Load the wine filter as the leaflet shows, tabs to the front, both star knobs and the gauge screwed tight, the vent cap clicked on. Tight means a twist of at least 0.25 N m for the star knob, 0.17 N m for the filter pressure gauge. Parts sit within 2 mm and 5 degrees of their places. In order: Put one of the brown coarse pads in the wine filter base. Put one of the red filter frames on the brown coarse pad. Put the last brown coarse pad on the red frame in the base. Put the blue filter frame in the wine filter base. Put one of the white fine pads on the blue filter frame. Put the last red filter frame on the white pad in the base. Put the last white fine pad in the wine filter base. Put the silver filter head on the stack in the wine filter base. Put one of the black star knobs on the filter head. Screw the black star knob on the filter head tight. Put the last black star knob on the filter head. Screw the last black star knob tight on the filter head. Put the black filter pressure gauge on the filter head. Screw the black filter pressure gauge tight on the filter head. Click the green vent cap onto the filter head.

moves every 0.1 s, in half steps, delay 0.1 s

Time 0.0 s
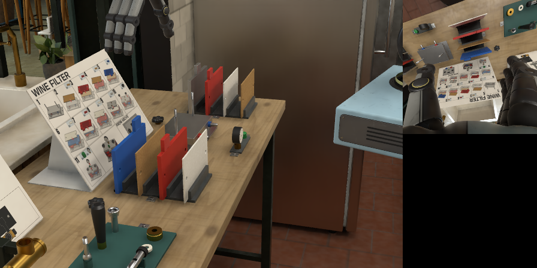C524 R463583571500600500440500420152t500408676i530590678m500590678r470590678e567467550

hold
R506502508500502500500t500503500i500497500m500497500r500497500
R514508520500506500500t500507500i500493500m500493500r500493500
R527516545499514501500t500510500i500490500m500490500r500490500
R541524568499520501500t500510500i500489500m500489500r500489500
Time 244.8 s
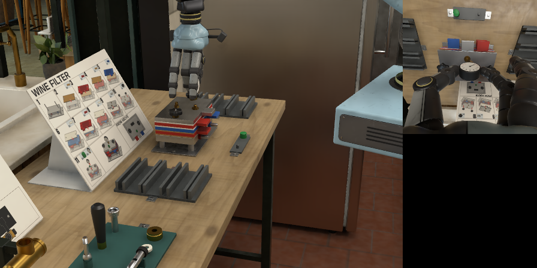C524 R486632633501600500468500405042t500466675i530594676m500532677r470596676e531493552

R442508529e471536520
R465508515e484522512
R483506507e493510505
hold
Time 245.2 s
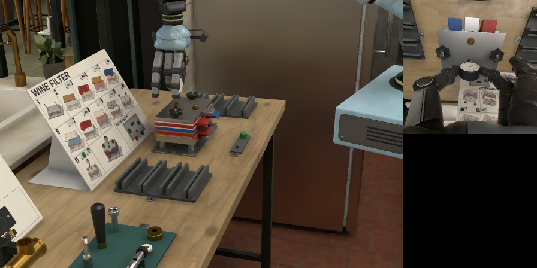C524 R478633637501600500468500405042t500466675i530594676m500532677r470596676e527499555

hold
hold
hold
R500500500
hold
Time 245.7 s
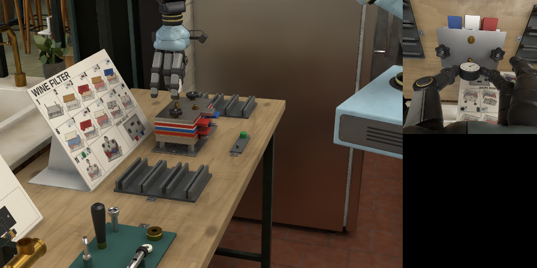C524 R477633637500600500468500405042t500466675i530594676m500532677r470596676e527499555

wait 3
R501504499
R501508499
R501514499
R500518500500498500500
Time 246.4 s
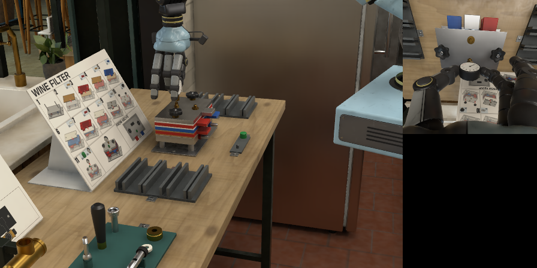C524 R477635637500600500468500405042t500466675i530594676m500532677r470596676e526499555

R500518500
R500514500
hold
hold
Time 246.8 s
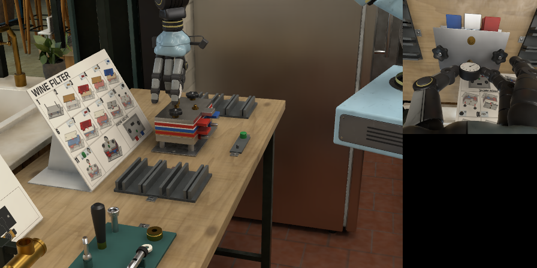C524 R478637637500600500469500405042t500466675i530594676m500532677r470596676e526500556

R500502500500532500500
R500502500500564500500e480516477
R500502500500586500500
R500502500500596500500e470526465
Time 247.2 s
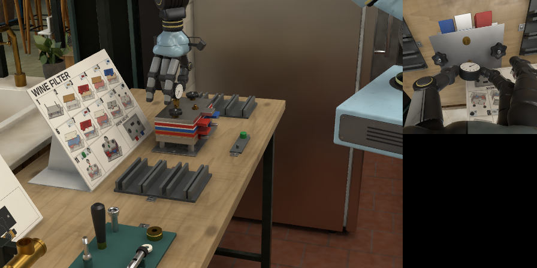C524 R477637637500600500437500422042t500466675i530594676m500532677r470596676e523503553

R500502500499600501500
R499502501500600500500e470530468
R499502501500598500500
R500502503500596500500e471534469
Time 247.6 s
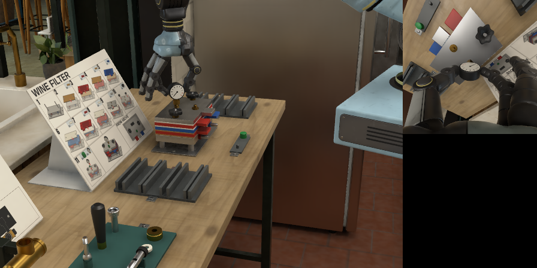C524 R477637637500600500402500481042t500466675i530594676m500532677r470596676e517508546

R500502503500596500500
R500502503500598500500e474534472
R500502503500598500500
R500502503501596501500e477534474
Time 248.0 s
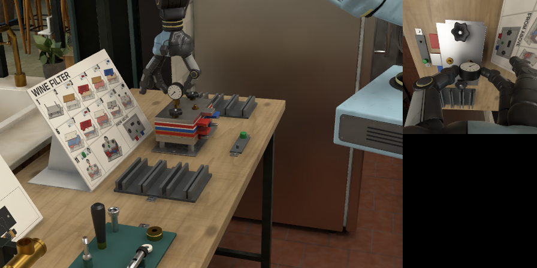C524 R477637637500600500412500548042t500466675i530594676m500532677r470596676e512515541

R502502504501594501500
R502502504500594500500e477536477
R502502504500594500500
R502502504500594500500e480534480
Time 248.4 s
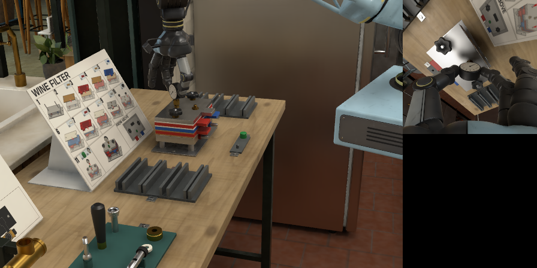C524 R477637637500600499460500592042t500466675i530594676m500532677r470596676e508521536

R503502503500592500500
R503502503500592500500e483532483
R503502503500594500500
R503502503501594499500e485534481
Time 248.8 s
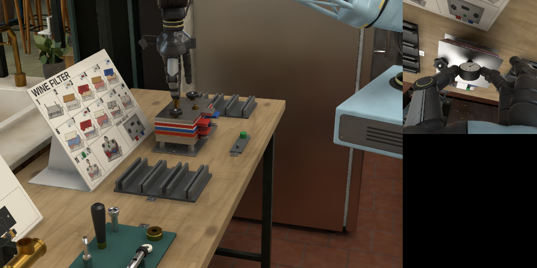C524 R477638637499600499525501597042t500466675i530594676m500532677r470596676e505527533

R503502503500592500500
R503502503500590500500e485534484
R504502504500590500500
R503502503501590499500e486532485
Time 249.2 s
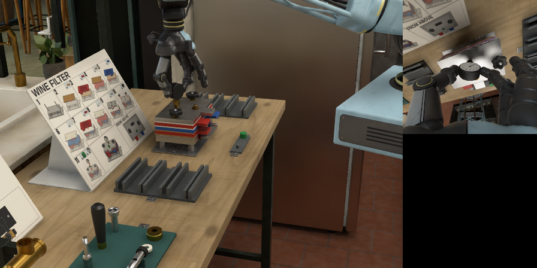C524 R477638637499600500578501562042t500466675i530594676m500532677r470596676e502533530

R504502501500590500500
R504502501500590500500e489530488
R504502501500590500500
R503500503500590500500e489534488
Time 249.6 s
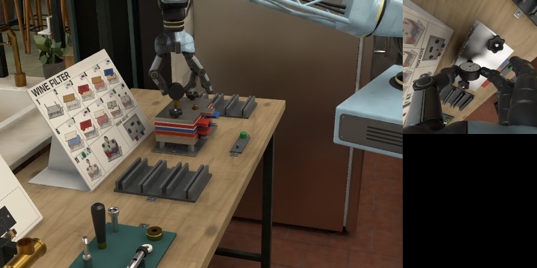C524 R477638636499600500600501504042t500466675i530594676m500532677r470596676e500539527

R504502501500590500500
R503502503500588500500
R503500503500588500500e493524493
R503500503500588500500
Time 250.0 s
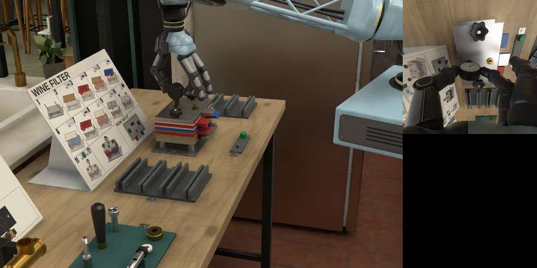C524 R477638636499600500583501444042t500466675i530594676m500532677r470596676e499544525

R501502501500588500500e493528493
R504500501500584500500
R503500503500580500500e494524498
R503502503500558500500
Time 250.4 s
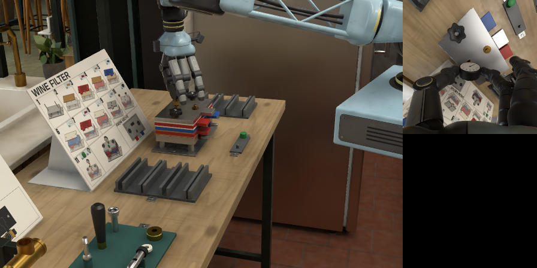C524 R477638636499600501537501407042t500466675i530594676m500532677r470596676e497548524

hold
R503500503500506500500
hold
hold
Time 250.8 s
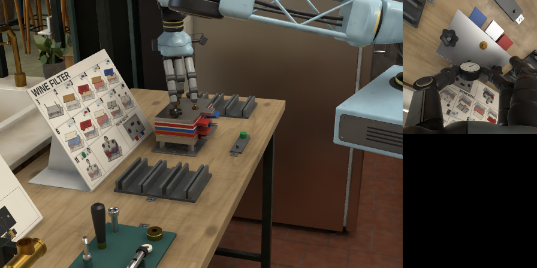C524 R477638636499600501526501403044t500466675i530594676m500533678r470596676e497549524

Rt500520494m500468488
Rt500505499m500492498
Rt500499500m500500501
Rm500500501
R503502500t500499500m500499500
Rt500499500m500500499
Rt500496500i500504498m500503499r500504498
Rt500492500i500513493m500507499r500514492
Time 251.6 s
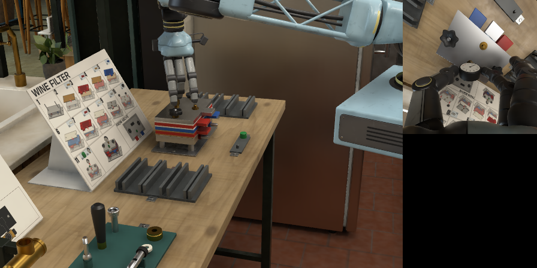C524 R478638636499600501526501403049t500463675i530595676m500535678r470596676e497549524

Rt500489500i500517491m500509500r500517490
Rt500493500i500521488m500506500r500516490
Rt500497500i500514491r500516489
Ri500511492r500512490
